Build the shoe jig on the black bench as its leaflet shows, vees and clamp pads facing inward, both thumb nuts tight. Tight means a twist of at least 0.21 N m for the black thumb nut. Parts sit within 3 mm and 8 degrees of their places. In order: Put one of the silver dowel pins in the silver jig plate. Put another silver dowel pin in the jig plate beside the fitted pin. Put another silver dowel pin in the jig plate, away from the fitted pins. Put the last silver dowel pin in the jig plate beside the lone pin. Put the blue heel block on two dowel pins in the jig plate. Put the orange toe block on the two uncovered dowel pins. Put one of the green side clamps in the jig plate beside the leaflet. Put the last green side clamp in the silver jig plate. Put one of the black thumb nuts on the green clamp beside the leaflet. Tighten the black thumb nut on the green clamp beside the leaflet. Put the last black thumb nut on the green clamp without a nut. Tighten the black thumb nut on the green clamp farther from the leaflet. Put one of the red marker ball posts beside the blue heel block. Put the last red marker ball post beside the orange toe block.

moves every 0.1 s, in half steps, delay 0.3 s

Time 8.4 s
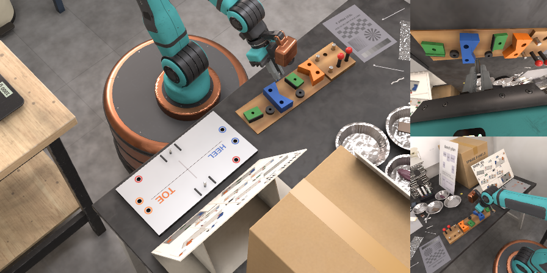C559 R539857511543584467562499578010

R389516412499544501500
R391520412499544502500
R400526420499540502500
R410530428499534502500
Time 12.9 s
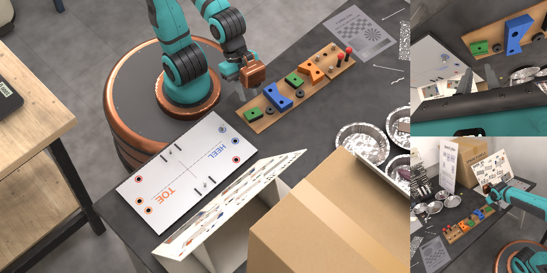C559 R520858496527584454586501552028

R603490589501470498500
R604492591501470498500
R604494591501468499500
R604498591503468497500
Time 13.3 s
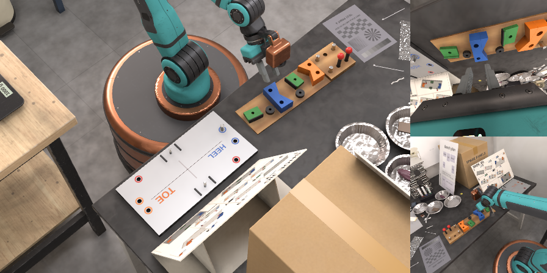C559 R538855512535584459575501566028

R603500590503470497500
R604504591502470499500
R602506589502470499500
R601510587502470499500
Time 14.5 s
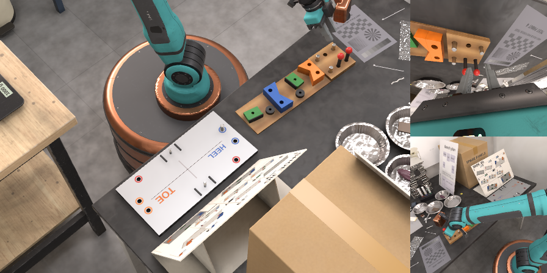C559 R586859553550584479537501593028

hold
R498498501
hold
R498502501
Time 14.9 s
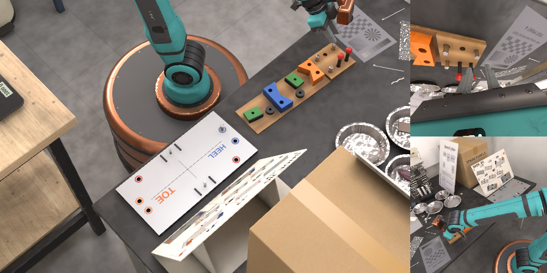C559 R589863554551584481535500594028

R502518499
R506538498
R507552497
R507552497
R504542499
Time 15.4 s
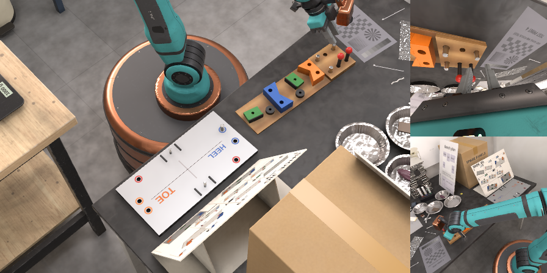C559 R589865554551584481535500594028

R504528499
hold
R500504500
hold
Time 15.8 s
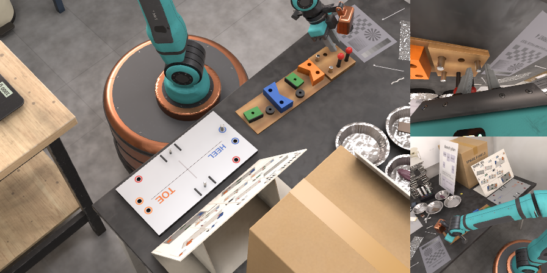C559 R591874554551584481535500594028

R498498501500500500472
hold
hold
hold
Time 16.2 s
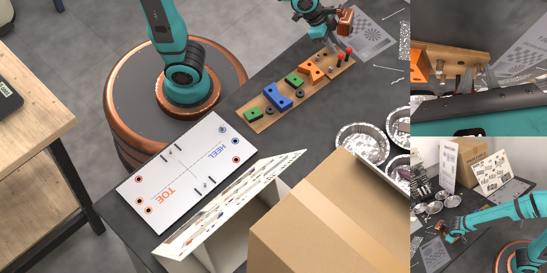C559 R591875554551584481535500594028

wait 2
R498484501
R498468501
R494450496
R484440487500504500500
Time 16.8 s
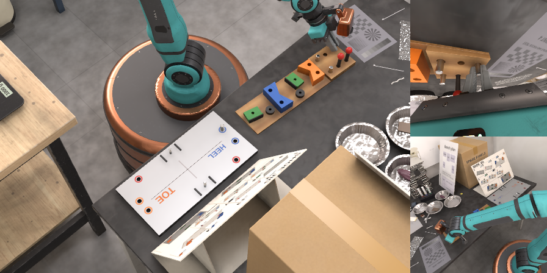C559 R591875554551584481535500594010

R462442463500510500500
R440452439498516501500
R422462419498522501500
R413472409498526501500
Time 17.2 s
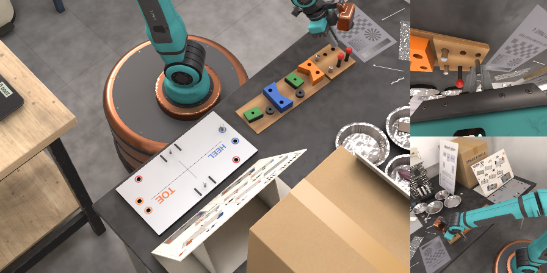C559 R589867552551584481536500593010

R408480402500528500500
R405486400500528500500
R404488401498528501500
R402490401498528501500
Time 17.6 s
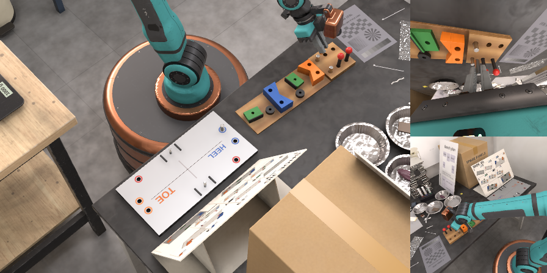C559 R576861538548584474548500588010

R402492400497530502500
R403496400498530501500
R403498401498530501500
R402500400499528501500
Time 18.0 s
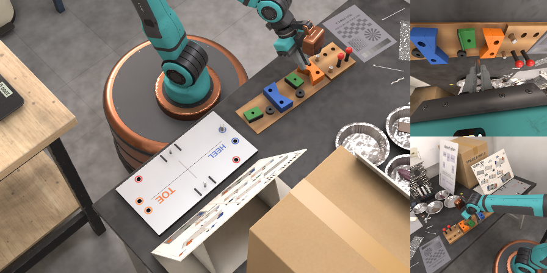C559 R560859521543584467562499579010

R402502400499528501500
R402504400497528503500
R402508399497528503500
R401510400499528502500
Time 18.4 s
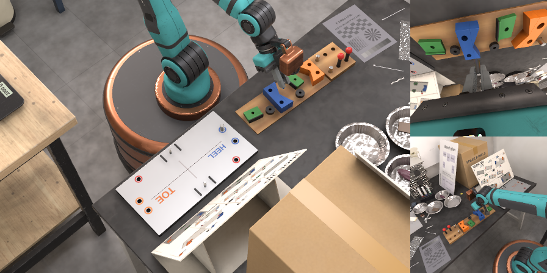C559 R543859503537584461574499567010

R404512402499528502500
R405516404499528502500
R414522411499526502500
R424526423499524502500
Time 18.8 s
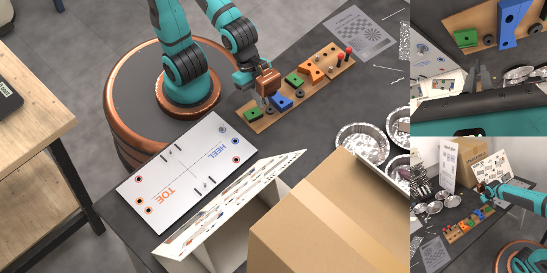C559 R526860486530584455584499554010

R441532440499518502500
R456538457499514502500
R473538477
R487534490
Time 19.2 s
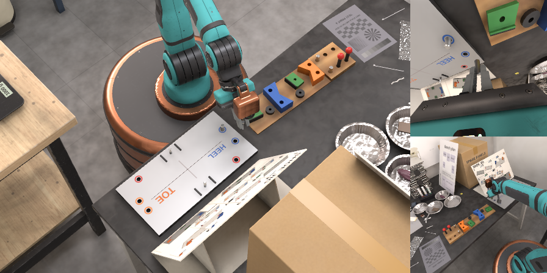C559 R512864471523584451591499541010

hold
R497508501
hold
hold
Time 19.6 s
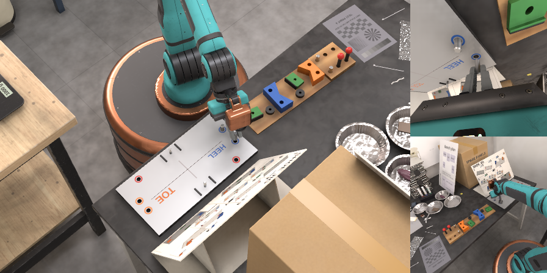C559 R508871467520584450593500537010

hold
R499500502
R499502502498500499500
R499504502
R497508501
R497510501
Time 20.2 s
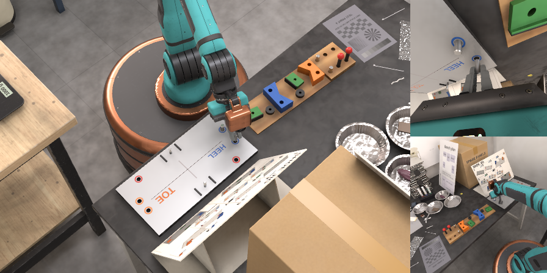C559 R508872467520584450593500537010

R497512501
R499512502
R499512502
R499512502
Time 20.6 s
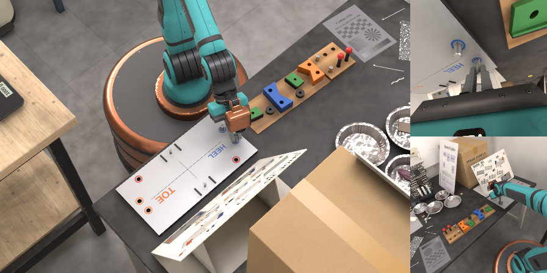C559 R508873467520584450593500537010

hold
hold
R497500501500500500518
hold
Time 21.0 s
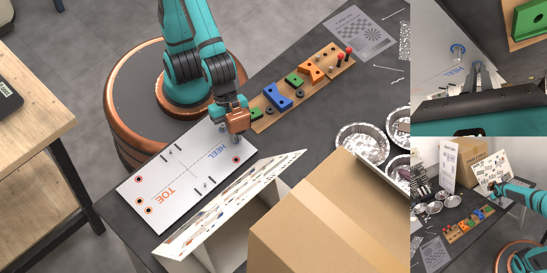C559 R508876467520584449593500537010

hold
hold
hold
hold
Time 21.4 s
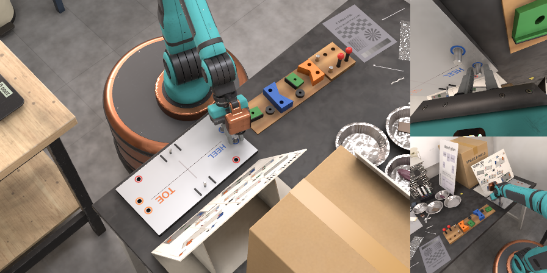C559 R508876467520584449593500537028

R500484500
R501468503
R508448507500496500500
R519438518500490500500
R541436536500480500500
R565442558500470500500
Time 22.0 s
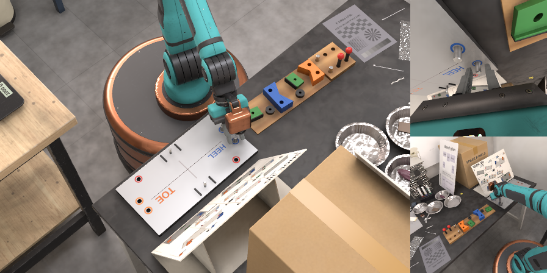C559 R508874467520584450593500537028

R587452575498462499500
R598460585499456497500
R603468589501454498500
R604474589501452498500
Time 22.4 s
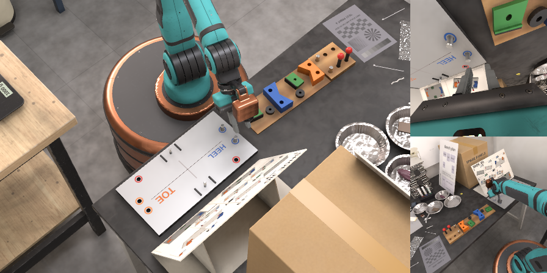C559 R514864472525584452589501546028

R605480589501452498500
R604482591500452497500
R605486591500452497500
R603490592500452497500
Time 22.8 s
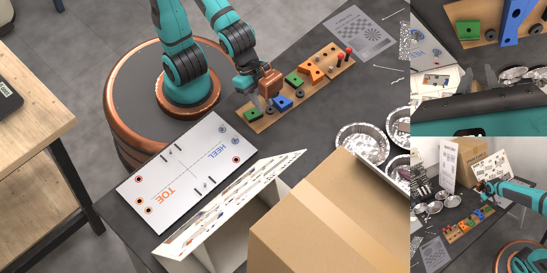C559 R532858487536584459573501568028

R603494591503452498500
R602496593503452498500
R602500592501452497500
R603504591501452497500
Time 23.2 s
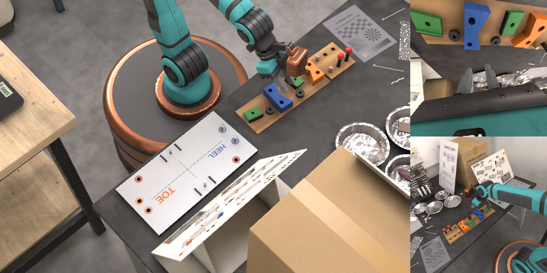C559 R550855502547584471551501586028

R596510584501456497500
R586516577501460498500
R571522562502468498500
R555528547502476498500
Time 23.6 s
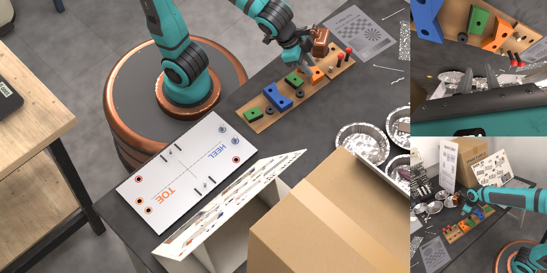C559 R568855518553583485525501597028

R535530529502486498500
R519528515
R506518506
hold
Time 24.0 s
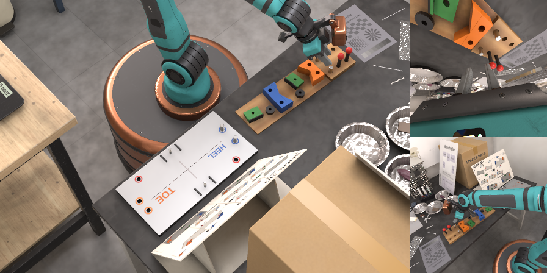C559 R582859530555583497505501600028

hold
hold
R504520500500498500500
R506540498
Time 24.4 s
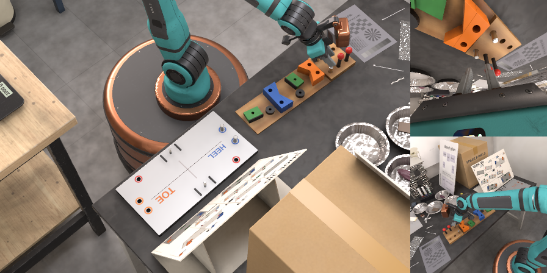C559 R584863531556583499502500600028

R510554498
R508552500
R506540502
R502528502
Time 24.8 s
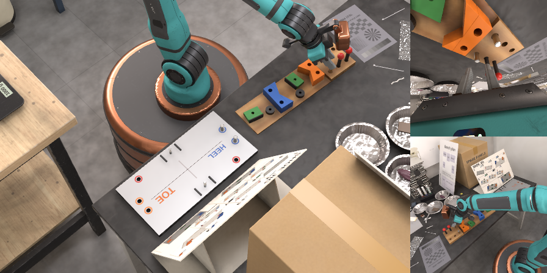C559 R585868531556583499501500600028

R500514500
hold
hold
R500498500500500500472
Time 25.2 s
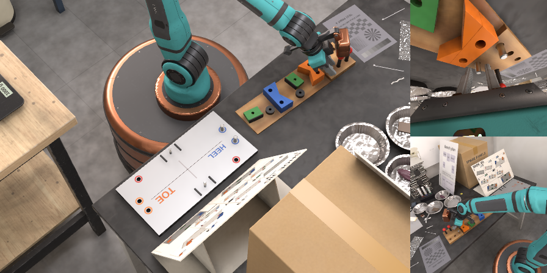C559 R586875531556583499501500600028

hold
hold
R498498502
hold
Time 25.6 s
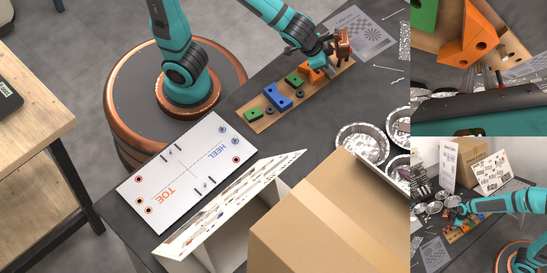C559 R586875531556583499501500600011

hold
R498482500
R498466500
R494444496500502500500
R486432490500504500500
R462430471500512500500
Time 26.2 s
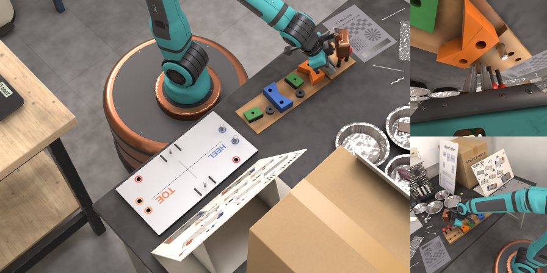C559 R586874531556583499501500600010

R437434451500522500500
R411446431500530500500
R400458421500534500500
R391468415498536502500
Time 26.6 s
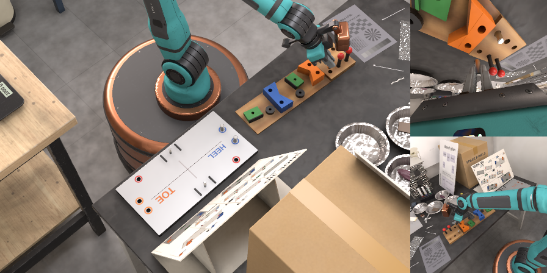C559 R583863528556583497505500600010

R387476412498538502500
R387480411498540502500
R386486410499540502500
R386488411499540503500
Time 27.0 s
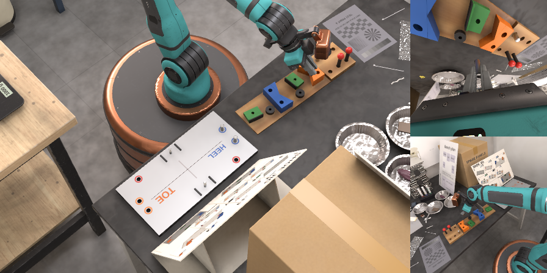C559 R565856514554583487525499597010

R384490412498538501500
R385492412498538501500
R385494411498540501500
R383496411499540503500
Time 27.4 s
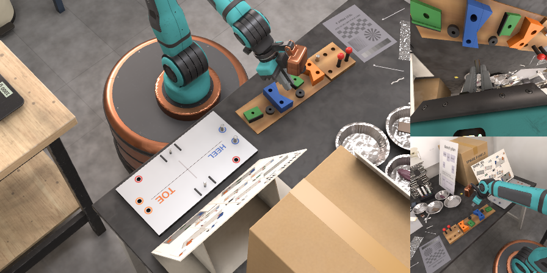C559 R546853499549583475547499588010

R382498410500540503500
R382500411497538503500
R384502411497538503500
R382504412499540501500
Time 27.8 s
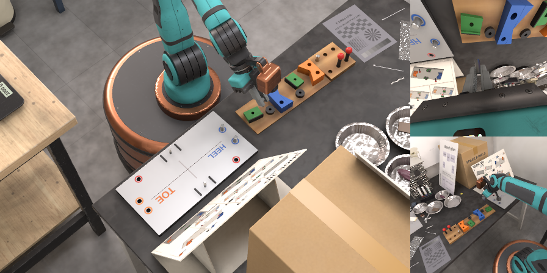C559 R526852483543583464566499575010

R381504411499540502500
R381506412499540502500
R383508412499538502500
R382510412499540502500
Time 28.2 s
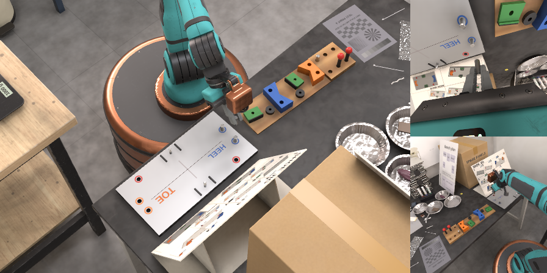C559 R506853468533583455581499558010

R381510412499540502500
R380512414499540502500
R382514416499538502500
R383518416499538502500
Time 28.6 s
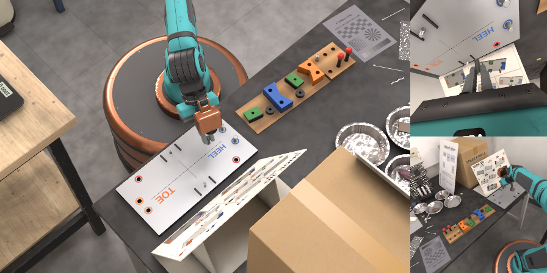C559 R485854452522583449593499538010

R383520416500538502500
R383522417500538502500
R387526421500538502500
R397530427500534502500
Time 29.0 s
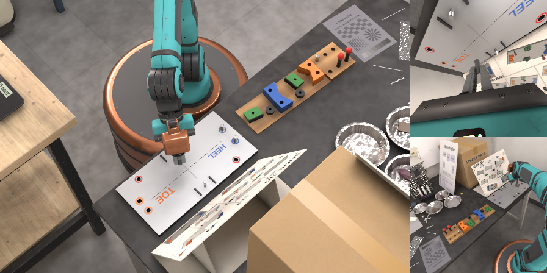C559 R465857437510583445599499516010

R409534437498530502500
R428540451498524502500
R449544466498518502500
R472542481
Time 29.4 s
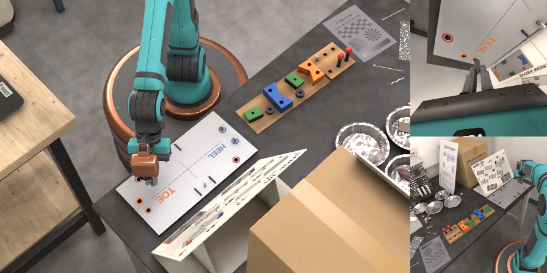C559 R446862423497584445600499494010

R487536492
R496522501
hold
hold
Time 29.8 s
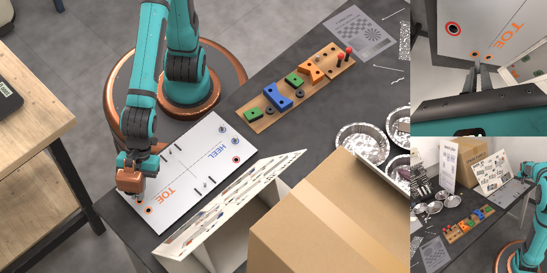C559 R438869417491583445599500484010

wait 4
R500496502
hold
hold
R499498504
R499500506
R497502507
R499506506
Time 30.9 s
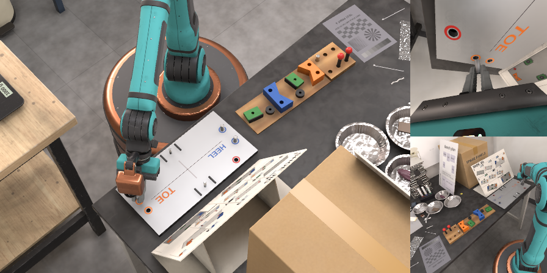C559 R438872417491583445599500484010

R499510504
R500512502
R498512502
R498512502
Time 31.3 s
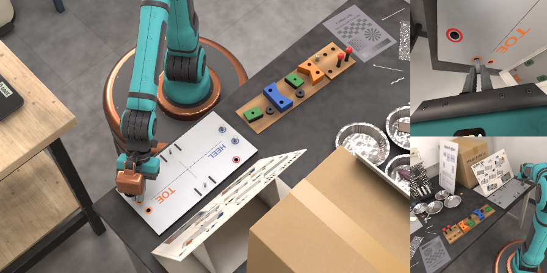C559 R437873418491583445599500484010

R498510502
hold
hold
R501498504
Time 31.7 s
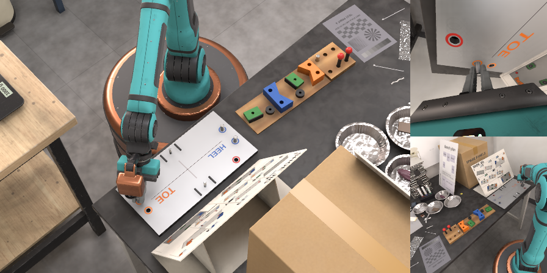C559 R437875418491583445599500484010

hold
hold
R500498502500502500518
hold
hold
